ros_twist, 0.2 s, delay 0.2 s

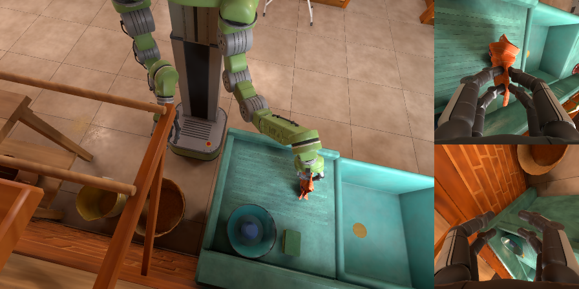R 499 30 199, 66 12 -74, -74 30 -61, 39, tips 19 -28 146, 18 28 146, -18 28 147, -18 -28 147. L 495 602 192, 3 49 -87, 0 87 49, 0, tips 18 3 147, 18 -12 146, -18 -8 147, -18 8 147. Camera 790 251 938, -40 -4 -91, -21 98 6

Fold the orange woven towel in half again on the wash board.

right_twist: {linear: {x: 0.000, y: 0.000, z: 0.000}, angular: {x: 0.00, y: 0.00, z: 0.00}}
right_gripper: {position: 0.039}
right_thumb: {thumb_x: 0.000, thumb_y: 0.000, thumb_z: 0.000}
right_index: {index_x: 0.000, index_y: 0.000, index_z: 0.000}
right_middle: {middle_x: 0.000, middle_y: 0.000, middle_z: 0.000}
right_ring: {ring_x: 0.000, ring_y: 0.000, ring_z: 0.000}
left_twist: {linear: {x: -0.001, y: -0.153, z: -0.109}, angular: {x: 0.07, y: 0.00, z: -0.01}}
left_gripper: {position: 0.000}
left_thumb: {thumb_x: 0.000, thumb_y: 0.000, thumb_z: 0.000}
left_index: {index_x: 0.000, index_y: 0.000, index_z: 0.000}
left_middle: {middle_x: 0.000, middle_y: 0.000, middle_z: 0.000}
left_ring: {ring_x: 0.000, ring_y: 0.000, ring_z: 0.000}
